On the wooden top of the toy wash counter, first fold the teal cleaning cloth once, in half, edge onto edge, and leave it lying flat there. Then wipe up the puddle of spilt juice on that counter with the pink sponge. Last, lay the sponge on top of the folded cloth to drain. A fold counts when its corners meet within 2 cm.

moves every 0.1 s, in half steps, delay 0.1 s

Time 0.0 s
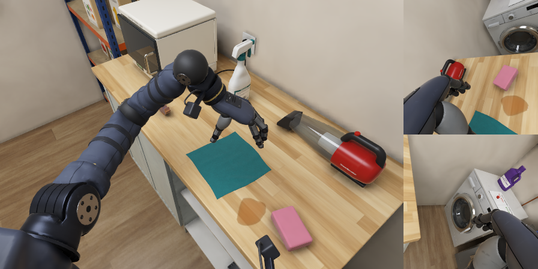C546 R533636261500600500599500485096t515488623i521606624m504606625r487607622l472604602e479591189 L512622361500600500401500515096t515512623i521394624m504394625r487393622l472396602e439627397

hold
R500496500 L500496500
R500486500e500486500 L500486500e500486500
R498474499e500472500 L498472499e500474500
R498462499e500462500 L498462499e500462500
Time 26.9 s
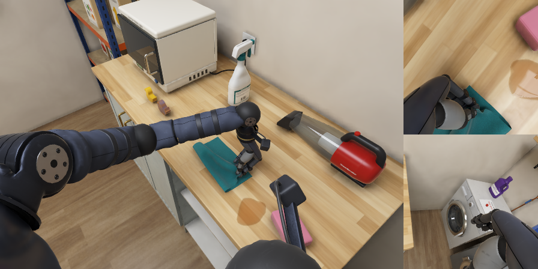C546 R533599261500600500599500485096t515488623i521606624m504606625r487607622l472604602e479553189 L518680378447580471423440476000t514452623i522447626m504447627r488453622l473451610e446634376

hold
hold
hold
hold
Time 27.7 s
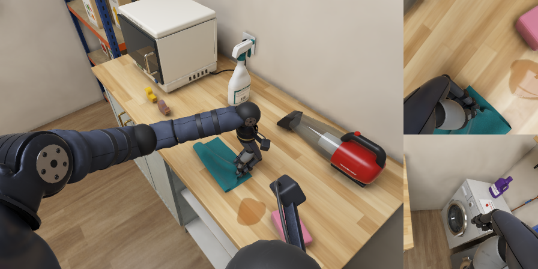C546 R533599261500600500599500485096t515488623i521606624m504606625r487607622l472604602e479553189 L518680378447580471423440476000t514452623i522447626m504447627r488453622l473451610e446634376

hold
hold
hold
hold
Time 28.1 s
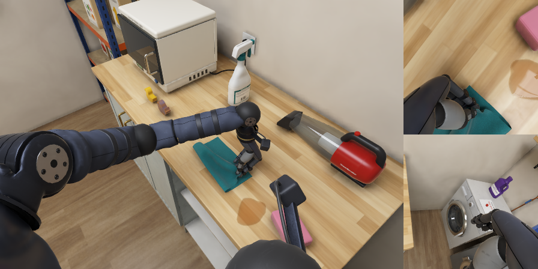C546 R533599261500600500599500485096t515488623i521606624m504606625r487607622l472604602e479553189 L518680378447580471423440476000t514452623i522447626m504447627r488453622l473451610e446634376

hold
hold
hold
hold
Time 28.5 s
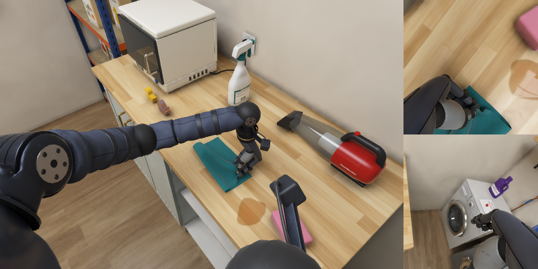C546 R533599261500600500599500485096t515488623i521606624m504606625r487607622l472604602e479553189 L518680378447580471423440476000t514452623i522447626m504447627r488453622l473451610e446634376

hold
hold
hold
hold
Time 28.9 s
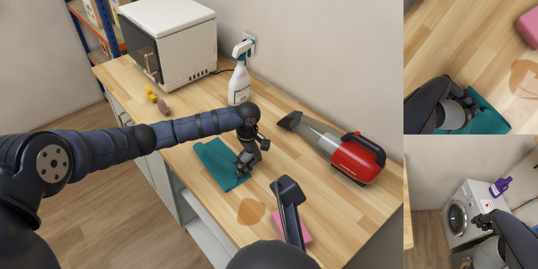C546 R533599261500600500599500485096t515488623i521606624m504606625r487607622l472604602e479553189 L518680378447580471423440476000t514452623i522447626m504447627r488453622l473451610e446634376

hold
hold
hold
hold
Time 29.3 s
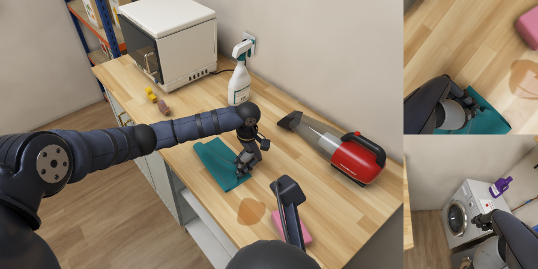C546 R533599261500600500599500485096t515488623i521606624m504606625r487607622l472604602e479553189 L518680378447580471423440476000t514452623i522447626m504447627r488453622l473451610e446634376

hold
hold
L484490488507504498500
L466480478513510492500
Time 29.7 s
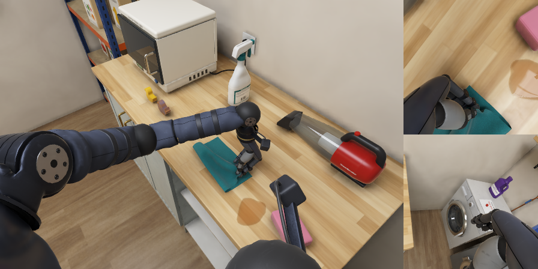C546 R533599261500600500599500485096t515488623i521606624m504606625r487607622l472604602e479553189 L518680378447580472423441476000t514452623i522447626m504447627r488453622l473451610e446634376

L457478474518514489500
L454478471521516488500
L454480471524518488500
L454486471524518488500
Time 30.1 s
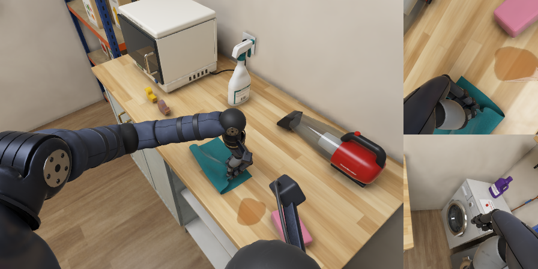C546 R532599261500600500599500485096t515488623i521606624m504606625r487607622l472604602e479553189 L509675373453588490416452476000t514452623i522447626m504447626r488453622l473451610e434635379

L453494473521518488500
L451498472521518488500
L450504473522518486500
L450508473522518486500
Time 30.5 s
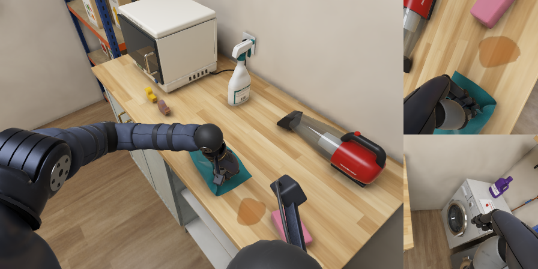C546 R533599261500600500599500485096t515488623i521606624m504606625r487607622l472604602e479553189 L499674368462592512408465481000t514452623i522447626m504447626r488453622l473451610e421635381

L451512472524518488500
L454516474524518488500
L459518478518514489500
L467514484514510491500
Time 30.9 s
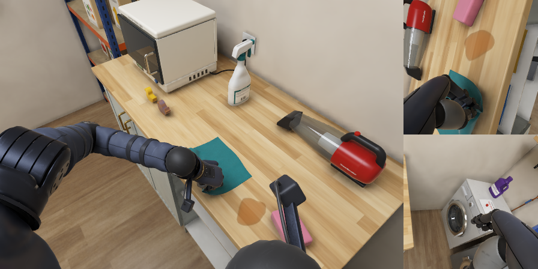C546 R533599261500600500599500485096t515488623i521606624m504606625r487607622l472604602e479553189 L489677363475591533403477489000t514452623i522447626m504447626r488453622l473451610e407634380

L481508491508506496500
hold
L501500498
L501500498
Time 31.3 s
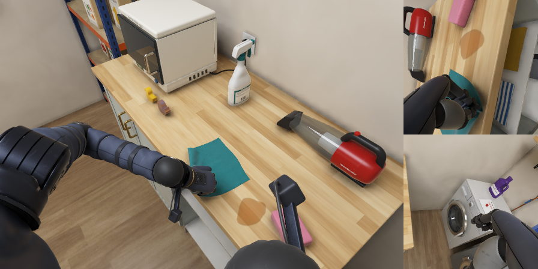C546 R532599261500600500599500485096t515488623i521606624m504606625r487607622l472604602e479553189 L485678361479590538402481491000t514452623i522447626m504447626r488453622l473451610e401633379

hold
hold
hold
L517504507
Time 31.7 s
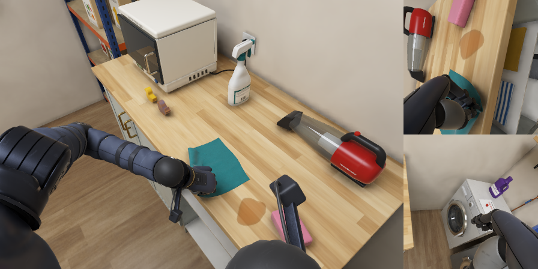C546 R533599261500600500599500485096t515488623i521606624m504606625r487607622l472604602e479553189 L485678361479590538402481491000t514452623i522447626m504447626r488453622l473451610e401633379

L535510516
L541510518
L541508518
L541504518
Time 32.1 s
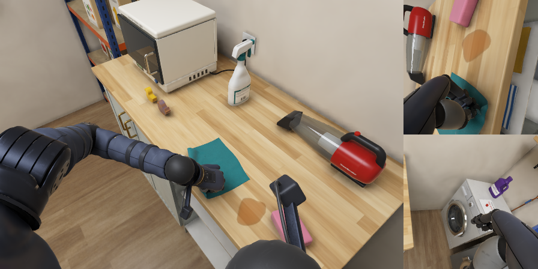C546 R533599262500600500599500485096t515488623i521606624m504606625r487607622l472604602e479553189 L493680364478590538402480491000t514452623i522447626m504447626r488453622l473451610e406634380

L541500518
L541500518
L539500518
L523500512
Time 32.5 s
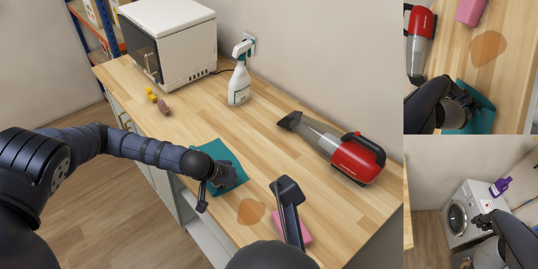C546 R533599261500600500599500485096t515488623i521606624m504606625r487607622l472604602e479553189 L501680368478590538402480491000t514452623i522447626m504447626r488453622l473451610e414635380

hold
L498498499
hold
hold
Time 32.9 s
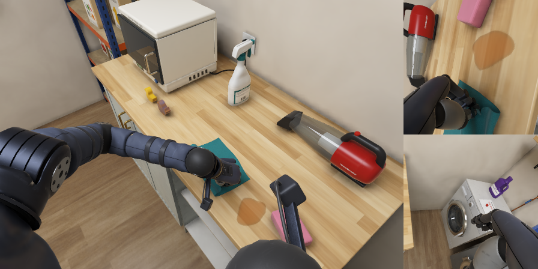C546 R533599261500600500599500485096t515488623i521606624m504606625r487607622l472604602e479553189 L504680369479590538402481491000t514452623i522447626m504447626r488453622l473451610e417635380

hold
hold
hold
hold
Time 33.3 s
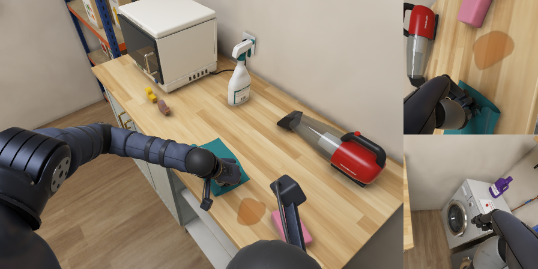C546 R533599261500600500599500485096t515488623i521606624m504606625r487607622l472604602e479553189 L504680369479590538402481491000t514452623i522447626m504447626r488453622l473451610e416635380

hold
hold
hold
hold
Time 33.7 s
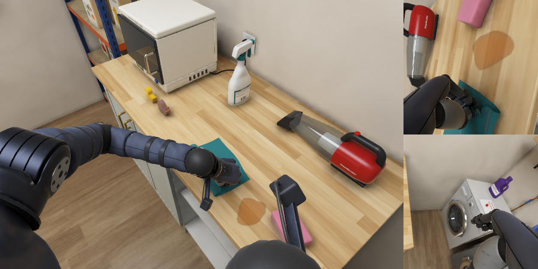C546 R533599261500600500599500485096t515488623i521606624m504606625r487607622l472604602e479553189 L504680369479590538402481491000t514452623i522447626m504447626r488453622l473451610e416635380

hold
hold
hold
hold
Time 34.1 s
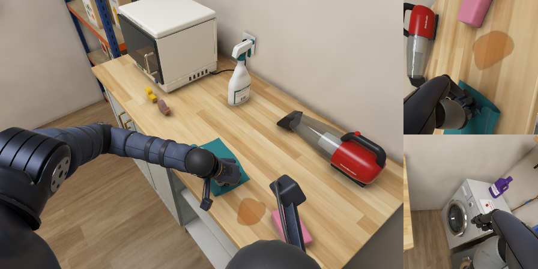C546 R533599261500600500599500485096t515488623i521606624m504606625r487607622l472604602e479553189 L504680369479590538402481491000t514452623i522447626m504447626r488453622l473451610e416635380

hold
hold
hold
hold
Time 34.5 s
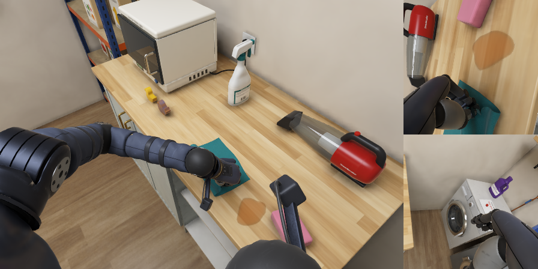C546 R533599261500600500599500485096t515488623i521606624m504606625r487607622l472604602e479553189 L504680369479590538402481491000t514452623i522447626m504447626r488453622l473451610e416635380

hold
hold
hold
hold
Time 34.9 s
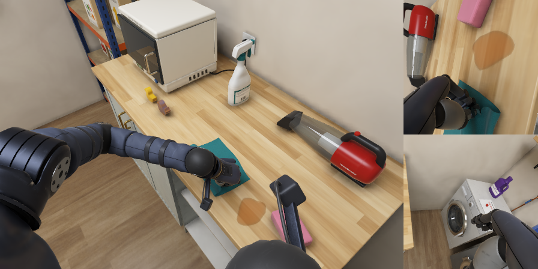C546 R533599261500600500599500485096t515488623i521606624m504606625r487607622l472604602e479553189 L504680369479590538402481491000t514452623i522447626m504447626r488453622l473451610e416635380

hold
hold
L484494491500500490500
L469488485497498480500
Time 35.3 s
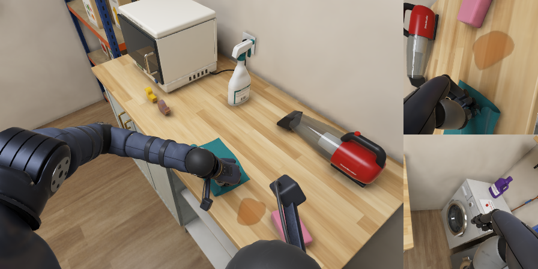C546 R533599261500600500599500485096t515488623i521606624m504606625r487607622l472604602e479553189 L504680369479590538402481491000t514452623i522447626m504447626r488453622l473451610e416635380

L461486482496498472500
L460486481495496466500
L459488482494496464500
L460492483494496464500
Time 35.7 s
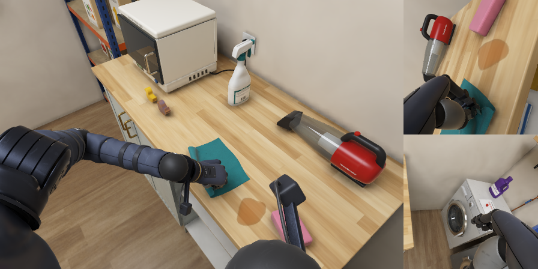C546 R532599261500600500599500485096t515488623i521606624m504606625r487607622l472604602e479553189 L496677365500594534401504489000t514452623i522447626m504447626r488453622l473451610e400636376

L460498483494496464500
L459506482495496462500
L459512482495496462500
L461516482494496464500
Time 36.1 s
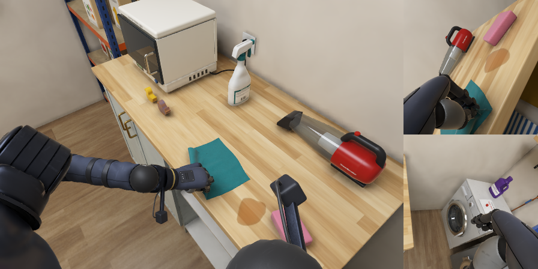C546 R533599262500600500599500485096t515488623i521606624m504606625r487607622l472604602e479553189 L489677362522592531405527486000t514452623i522447626m504447626r488453622l473451610e376637361

L465520484494496464500
L466524485494496464500
L472524487495498469500
L478520489495498476500
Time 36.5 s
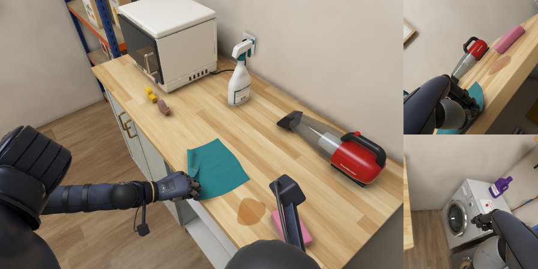C546 R532599261500600500599500485096t515488623i521606624m504606625r487607622l472604602e479553189 L481681358548583528418554481000t514452623i522447626m504447626r488453622l473451610e361638332

L489512495498500486500
hold
hold
L499500502
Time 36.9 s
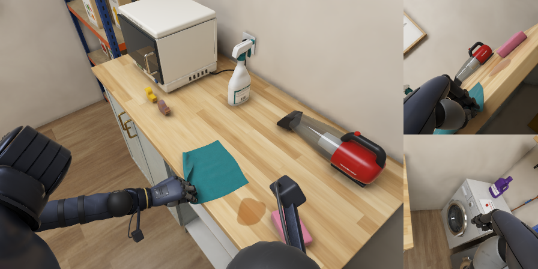C546 R533599261500600500599500485096t515488623i521606624m504606625r487607622l472604602e479553189 L479683357555579528423560480000t514452623i522447626m504447626r488453622l473451610e360639318

hold
Lt501495496i498499500m500493500r501493500l500494500
Lt499514501i498493501m501493500
Lt499515501m501493500r501493500l500494500
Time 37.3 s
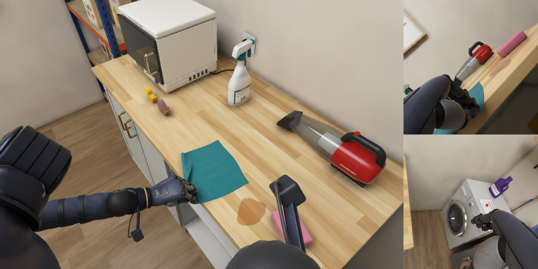C546 R533599261500600500599500485096t515488623i521606624m504606625r487607622l472604602e479553189 L479683357554579528423560480000t513453622i522446627m504445626r488450622l473448610e360639318

Lt500518502i499493501m501493499r501493500l500492501
Lt498520501i500493500m500493499r500493499l500491501
Li501493501m500493499r500493499l500491501
Li501493500m500492500r499493499l501491500
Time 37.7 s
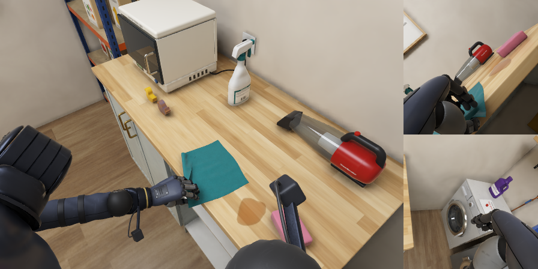C546 R533599262500600500599500485096t515488623i521606624m504606625r487607622l472604602e479553189 L479683357554579528423560480023t511474624i520437627m505435625r489441621l473439610e360639318

Lt499504500m500491500r499491500l502491499
Li500497499m499491500r499490501l501492499
Li500500499r500489501l499491499
Li500502499r500491501l498492499
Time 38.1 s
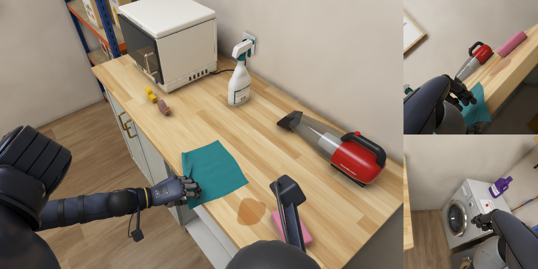C546 R533599261500600500599500485096t515488623i521606624m504606625r487607622l472604602e479553189 L479683357554579528423560480036t510481624i521432627m504426625r488432621l474429610e360639318

Li500504498r500494500
Li500503499
Ll500499500
Le497496510
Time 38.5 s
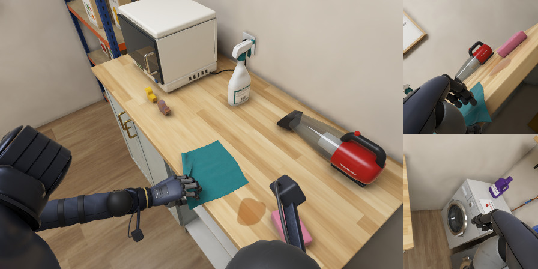C546 R533599261500600500599500485096t515488623i521606624m504606625r487607622l472604602e479553189 L479683357554579528423560480037t510481624i521435625m504424625r488423622l472421609e360639318

hold
Le497496518
Le496494522
Le496494522
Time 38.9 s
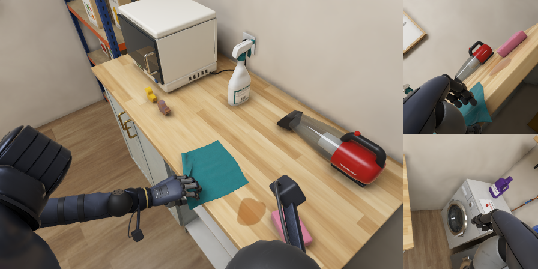C546 R533599261500600500599500485096t515488623i521606624m504606625r487607622l472604602e479553189 L479683357554579528423560480036t510481624i521435626m504424625r488423622l472421609e359638321

Le497492525
Le495490534
Le495486544
Le497484555
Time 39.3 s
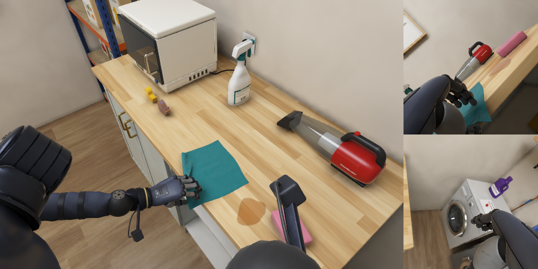C546 R533599261500600500599500485096t515488623i521606624m504606625r487607622l472604602e479553189 L479683357554579528423560480036t510481624i521435626m504424625r488423622l472421609e359636327

Le502480566
Le506474576
Le512470585
Le520470589
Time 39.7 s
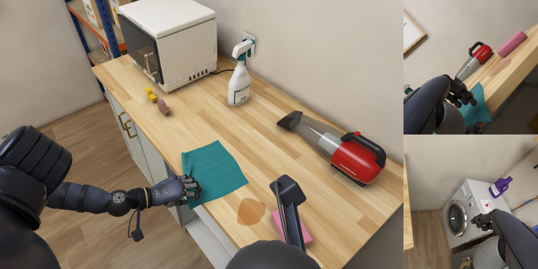C546 R533599261500600500599500485096t515488623i521606624m504606625r487607622l472604602e479553189 L479683357555579528423560480036t510481624i521435626m504424625r488423622l472421609e359631341

Le527468589
Le537468589
Le544466586
Le552468582
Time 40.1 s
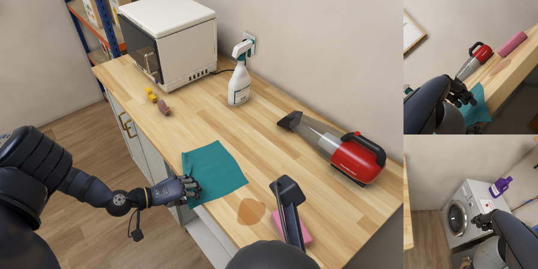C546 R533599261500600500599500485096t515488623i521606624m504606625r487607622l472604602e479553189 L479683357555579527423560480036t510481624i521435626m504424625r488423622l472421609e364624360

Le558468577
Le564468572
Le569470565
Le574472559
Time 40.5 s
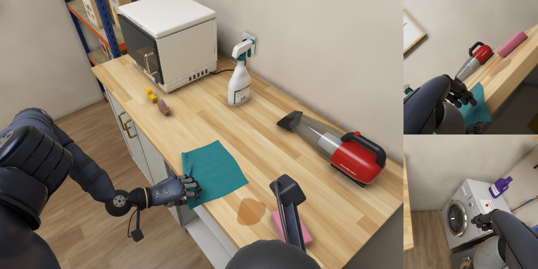C546 R533599261500600500599500485096t515488623i521606624m504606625r487607622l472604602e479553189 L479683357555579527423560480036t510481624i521435626m504424625r488423622l472421609e377617378

Le578474552
L500500500e579476545
Le579478538
L498500499e579480531
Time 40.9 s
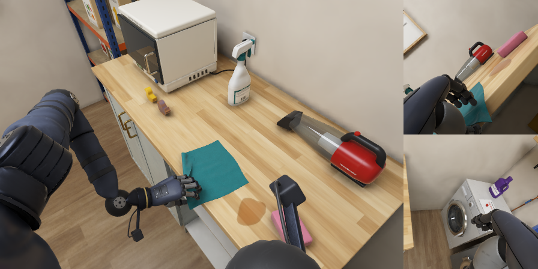C546 R533599261500600500599500485096t515488623i521606624m504606625r487607622l472604602e479553189 L479683357555579527423560480036t510481624i521435626m504424625r488423622l472421609e394611389

Le575484523
L499502502500498500500t505500501i500490500m500502501r500502500l500502500e561490515
L490508507502492497500e519508501
L477514515506488492500t504500500m500502500
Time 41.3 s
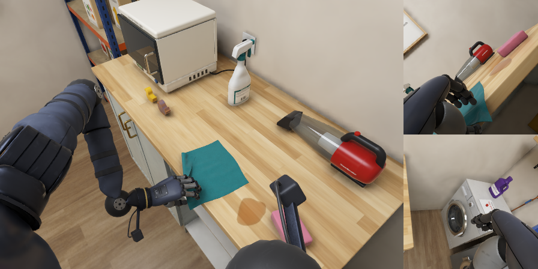C546 R533599261500600500599500485096t515488623i521606624m504606625r487607622l472604602e479553189 L479684357555579528424561479038t512481624i521431626m504424625r488424622l472422609e409608395

L466516522507486490500
L460516531505486489500
L464512536505486489500
L468508541507486490500e489506495
